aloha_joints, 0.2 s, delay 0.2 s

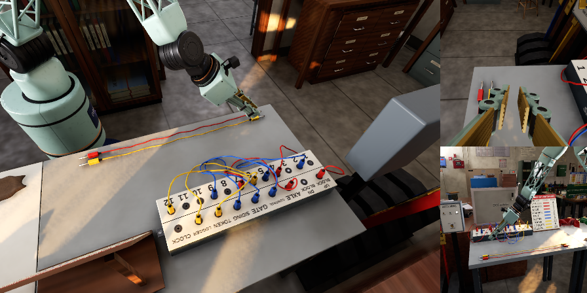R joints 44 31 119 102 26 -128, 724 -473 128, 68 -7 -73, -16 -99 -6, 19. Torso joints 15. Base. Camera 365 -995 700, 26 56 -79, 93 -37 5
[0.770, 0.538, 2.073, 1.777, 0.449, -2.240, 0.11, 0.015, 0.000, 0.000, 0.000]

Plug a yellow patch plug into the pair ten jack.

[0.748, 0.634, 2.125, 2.051, 0.633, -2.686, 0.11, 0.015, 0.000, 0.000, 0.000]
